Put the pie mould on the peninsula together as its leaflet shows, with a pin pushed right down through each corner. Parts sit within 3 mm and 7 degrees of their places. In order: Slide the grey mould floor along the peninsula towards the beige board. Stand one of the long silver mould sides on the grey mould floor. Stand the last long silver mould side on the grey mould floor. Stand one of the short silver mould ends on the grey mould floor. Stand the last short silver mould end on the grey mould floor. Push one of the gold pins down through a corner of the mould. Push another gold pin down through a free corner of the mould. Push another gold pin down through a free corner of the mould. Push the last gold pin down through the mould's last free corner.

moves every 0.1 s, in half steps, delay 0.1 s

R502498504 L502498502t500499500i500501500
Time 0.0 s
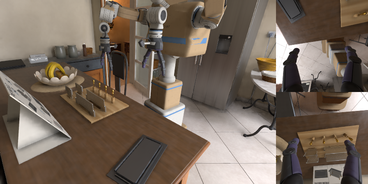C525 R449569501500600501559501419126t500426646i500574647e454481551 L519553432501600499442501581126t500575646i500426647e567464414

R502498504 L502504492498498500500t500497501i500505502
L499516476498494502500t500488504i500518505
L499532454496490504500t500497501i500505502
L499546436494486504500t500489503i500516504
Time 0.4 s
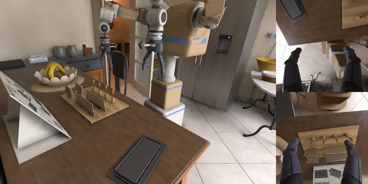C525 R449569501500600501559501419126t500426646i500574647e454481551 L519556428500600499440501580116t500568648i500435650e568466413

L498554424492484506500t500503497i500494496
L498558418490484506500t500497500i500505500
L500562416490484506500t500506497i500490496
L498566416492482508500
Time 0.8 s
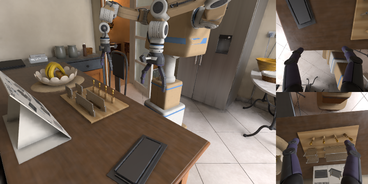C525 R449569501500600501559501419126t500426646i500574647e454481551 L518568411498600493431503572111t500566648i500438649e570473410

L500568418492482508500
L502566420490484508500i500497499
L500564418490484508500
L496560416492482510500
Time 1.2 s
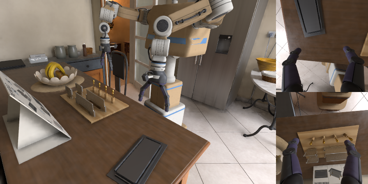C525 R449569501500600501559501419126t500426646i500574647e454481551 L518583393494599488422503563122t500570646i500431647e570483408

L496558424492484510500
L499566434492486508500
L499566456494492506500
L500566478496496504500
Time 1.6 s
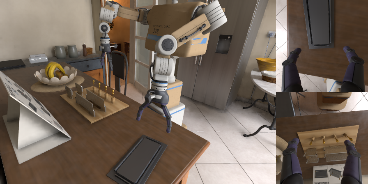C525 R449569501500600501559501419126t500426646i500574647e454481551 L517597377491598483416502554122t500570646i500431647e567495408

L500558494
L500550502
L500532504
L500516504
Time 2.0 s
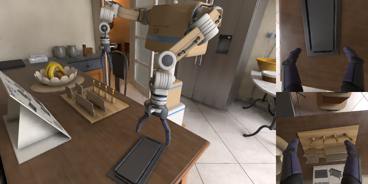C525 R449569501500600501559501419126t500426646i500574647e454481551 L517609375490598483415501553122t500570646i500431647e564505411

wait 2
L502496504
hold
L502496506
L504492508
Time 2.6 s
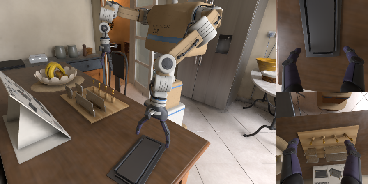C525 R449569501500600501559501419126t500426646i500574647e454481551 L517611375490598482415501553122t500570646i500431647e563507412

hold
hold
hold
L502506504t500493500i500504500
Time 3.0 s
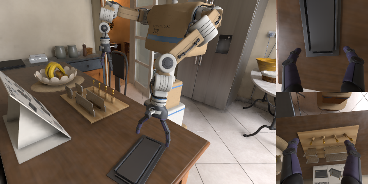C525 R449569501500600501559501419126t500426646i500574647e454481551 L517610375490598482415501553122t500570646i500431647e564507412

L500516504
L500520504498500500500i500504500
L500516504t500498500i500504500
L502510504t500499500i500504500
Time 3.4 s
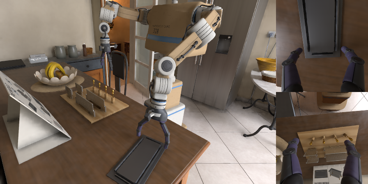C525 R449569501500600501559501419126t500426646i500574647e454481551 L517614375490598482415501553111t500563646i500435647e562510413

L502506504t500499500
Lt500497500i500504500
Lt500497500
Lt500497500i500504500
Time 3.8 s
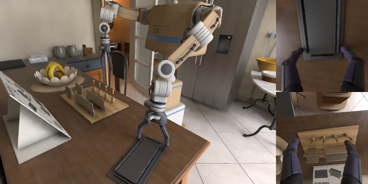C525 R449569501500600501559501419126t500426646i500574647e454481551 L517616375490598482415501553105t500561646i500439647e561512415

Lt500497500i500504500
Lt500497500
Lt500497500i500504500
Lt500502500i500504500
L502496506i500499500
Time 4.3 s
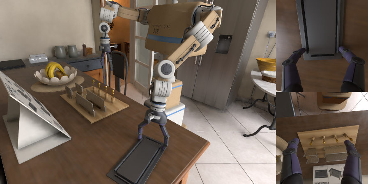C525 R449569501500600501559501419126t500426646i500574647e454481551 L517616375490598482415501553096t500558646i500445647e561512414

Lt500493501i500512501
Lt500482501i500526500
L500496508t500475499i500537496
L498496522502502500500
L495496540504504498500t500476498i500537495
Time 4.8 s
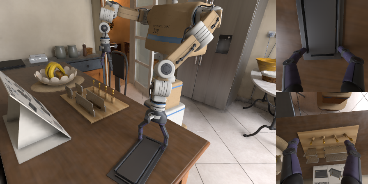C525 R449569501500600501559501419126t500426646i500574647e454481551 L517616375490598481415501553090t500554647i500447647e561512414

L493502564506506496500t500481499i500531497
L494508580506510496500t500486498i500527496
L494508592508512494500t500485499i500528496
L494506596510512494500t500485498i500530495
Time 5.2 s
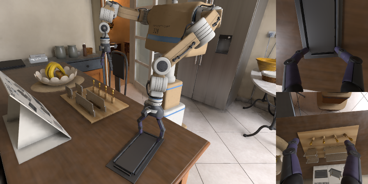C525 R449569501500600501559501419126t500426646i500574647e454481551 L515615387491598484417502556074t500544646i500454647e562509413

L494506596510512494500t500484498i500531495
L494508594510514494500
L494508594510514494500
L492508592510514494500
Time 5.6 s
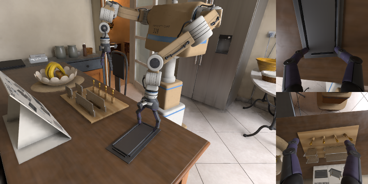C525 R449569501500600501559501419126t500426646i500574647e454481551 L513615405494599490422502563074t500544646i500453647e560507414

L490508592510514494500
L490508594510512494500
L490506594508512494500
L492506588508512494500
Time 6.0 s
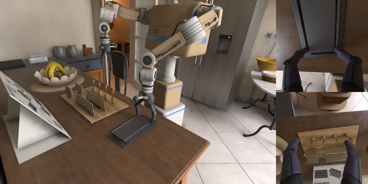C525 R449569501500600501559501419126t500426646i500574647e454481551 L511615422497600495427502568074t500543646i500452647e555507418

L496506570508510494500
L497506556506508496500
L501506534504506498500
hold
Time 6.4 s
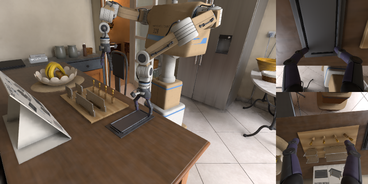C525 R449569501500600501559501419126t500426646i500574647e454481551 L509615434500600498431502572075t500544646i500452647e549508422

L504506510
hold
Lt500486499i500533495
L504504508t500494501i500522499
L504500508t500508502i500501502
Lt500519500i500485500
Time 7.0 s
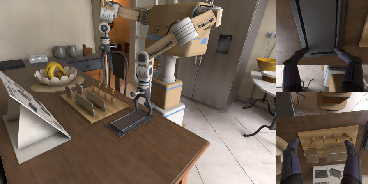C525 R449569501500600501559501419126t500426646i500574647e454481551 L509615435500600498431502572075t500544646i500452647e549508423

Lt500521499i500482499
Lt500519498i500480498
Lt500507499i500485497
Lt500501500i500497499
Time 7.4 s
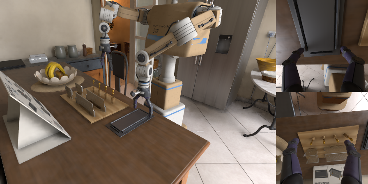C525 R449569501500600501559501419126t500426646i500574647e454481551 L509615436501600499432501573110t500564646i500437647e549509423

Lt500498500i500502500
Li500504501
L502498500
hold
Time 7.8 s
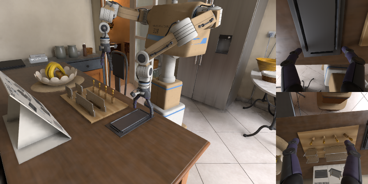C525 R449569501500600501559501419126t500426646i500574647e454481551 L509615435501600499432501573114t500565646i500434646e549509423

hold
hold
R502492502 L504492502
R502480502e498504498 L504478502e504492500
R502464502e498498498 L502462500e504478502
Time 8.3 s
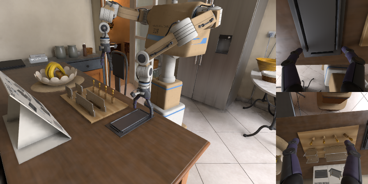C525 R449568501500600501559501419126t500426646i500574647e454481551 L509615435501600499432501573113t500565646i500435647e549509422

R502450504e498484498 L502450500e502464502
R504444504e500474496 L502444502e500458500
R504448502e502468496 L502448504e500460500
R502460502e504468494 L502458502e498468504
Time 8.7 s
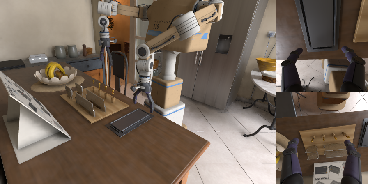C525 R449559501500600501559501419126t500426646i500574647e453478552 L509606435501600499432501573113t500565646i500435647e551501422

R502462502e504464494 L502460502e498468504
R502468502e504468494 L502466502e498472506
R504480502e502480494 L502480502e498486508
hold
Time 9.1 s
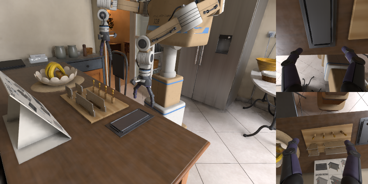C525 R449551501500600501559501419126t500426646i500574647e453470551 L509598435501600499432501573113t500565646i500435647e551494422

R502498504 L502498502
hold
hold
L502478502
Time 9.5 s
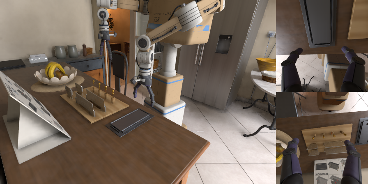C525 R449551501500600501559501419126t500426646i500574647e453470551 L509598435501600499432501573113t500565646i500435647e551494422

L502462502
L504454502
L504458502
L502474502
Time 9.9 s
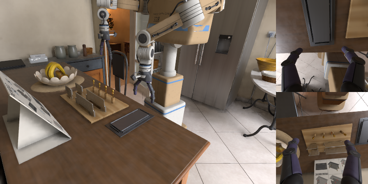C525 R449551501500600501559501419126t500426646i500574647e453470551 L509592435500600499432501573113t500565646i500435647e552490420

hold
L502496502
hold
hold
B501500505
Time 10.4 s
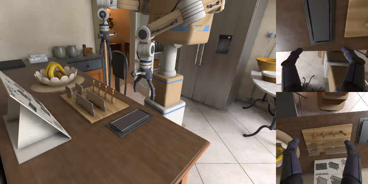C525 R449551501500600501559501419126t500426646i500574647e453470551 L509589435501600499432501573113t500565646i500435647e552489419

B502501514
B503502523
B504503532
B506504542
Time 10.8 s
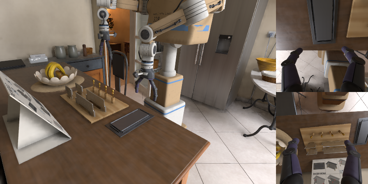C525 R449551496500600501562501421126t500426646i500574647e452470547 L513589433501600499429501570113t500565646i500435647e556489418

B507505552
B507506559
B508507566
B510507572
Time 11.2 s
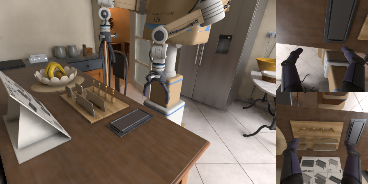C525 R455551477500600501573501431126t500426646i500574647e451470528 L527589423501600499420501559113t500565646i500435647e572489416

B510507576
B510508579
B511508583
B511508585
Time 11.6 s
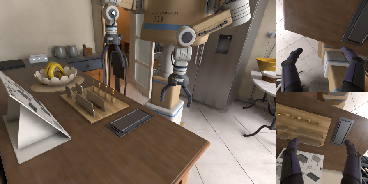C525 R469551451499600501586501449126t500426646i500574647e453470499 L551589414501600499409501540113t500565646i500435647e597489416

B511509585
B510509583
B510508578
B510507575
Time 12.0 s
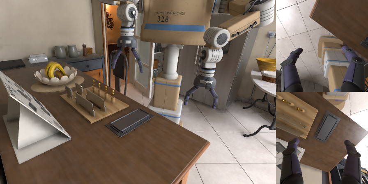C525 R491551425499600501596501471126t500426646i500574647e464470468 L580589409501600500401501517113t500565646i500435647e623488423

B509507571
B508506564
B508505559
B506505550
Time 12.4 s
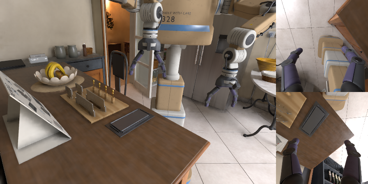C525 R514551408499600501600501492126t500426646i500574647e479470445 L604589411501600500400501496113t500565646i500435647e644488434

B505504541
L498496504 B504503531
B503502522
B502501512
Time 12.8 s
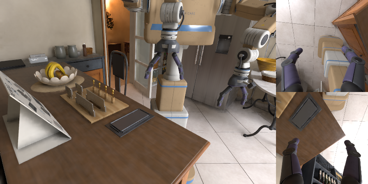C525 R530551401499600501600501504126t500426646i500574647e490470432 L618589415501600500401501483113t500565646i500435647e655488442

hold
hold
hold
hold
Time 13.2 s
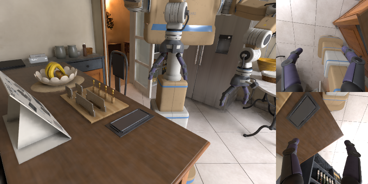C525 R532551400499600501600501507126t500426646i500574647e492470430 L620589416501600500402501481113t500565646i500435647e657488444

hold
R482502514500496500500t500505500i500494500
R461508527500492500500t500512500i500488500e454494503
R437516539500488500500t500512500i500489500e434478509
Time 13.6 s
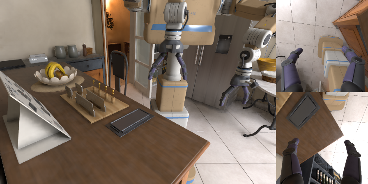C525 R531551401499600501600501508126t500427646i500572647e490470431 L620589416501600500402501481113t500565646i500435647e657488444

R421520550500484500500t500510499i500490499e424472516
R413526556500480500500t500507500i500489500e418476522
R411528554502480498500t500505500i500489500e421490526
R411532554502480500500t500505500i500488500
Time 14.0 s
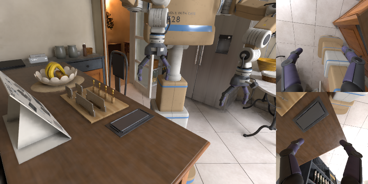C525 R516556409498600499598502519100t500441646i500558647e474465434 L620589416501600500402501481113t500565646i500435647e657488444

R411530556502480500500t500506500i500489500
R409530556500480500500t500507500i500489500
R409530556500480500500t500508500i500488500
R409528556500480500500t500508500i500488500
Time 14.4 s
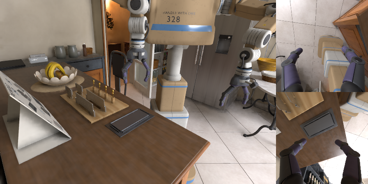C525 R497563420499600500594501533079t500448646i500544647e455467442 L620589416501600500402501481113t500565646i500435647e657489444

R413526556500482500500t500508500i500488500
R409530556500480502500t500508500i500488500
R409530552500480502500t500508500i500488500
R409528550500480500500t500512500i500494500
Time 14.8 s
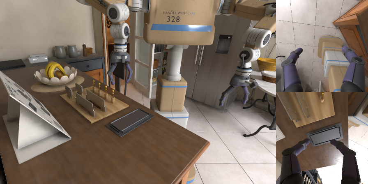C525 R478569432499600500589501546055t500458646i500530647e439471456 L620589416501600500402501481113t500565646i500435647e657489444

R411526552500480500500t500512500i500494500e450524585
R411524554500480502500t500512500
R415522552500480502500t500502499i500495499
R415524552500480502500t500508497i500485495
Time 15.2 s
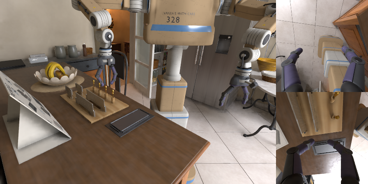C525 R458576442500600500581501558033t500472646i500522647e427476474 L620589416501600500402501481113t500565646i500435647e657489444

R421530550500482502500t500503499i500497499
R431544542500484500500t500509498i500491497
R447556533500488500500t500501502i500508503
R470554521i500507502
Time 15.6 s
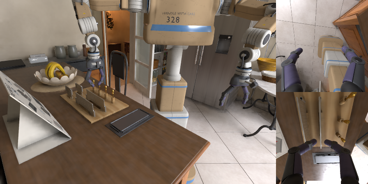C525 R441583452500600500573500569019t500478644i500514645e423479489 L620589416501600500402501481113t500565646i500435647e657489444

R490542512498496502500
R500524506
R502510504
hold
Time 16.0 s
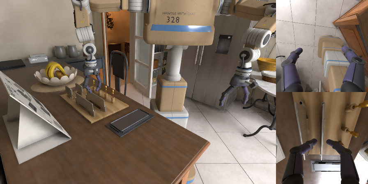C525 R437593454499600500570501571025t500478646i500520646e423481487 L620589416501600500402501481113t500565646i500435647e657489444

hold
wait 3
R504494502
R504492502
hold
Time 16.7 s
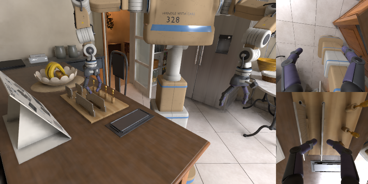C525 R437594454499600499570501571026t500478646i500521646e423481487 L620589416501600500402501481113t500565646i500435647e657489444

hold
hold
R504510502t500506500i500495500
R504524502
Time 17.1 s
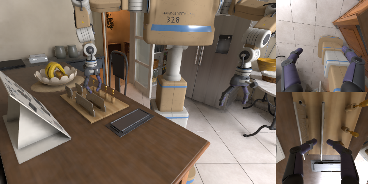C525 R437593454499600499570501571026t500478646i500521646e423481487 L620589416501600500402501481113t500565646i500435647e657489444

R504532500t500506500i500495500e509520476
R502534500t500506500i500495500e510524478
R502528502t500506500i500495500e508522484
R500518502t500506500i500495500
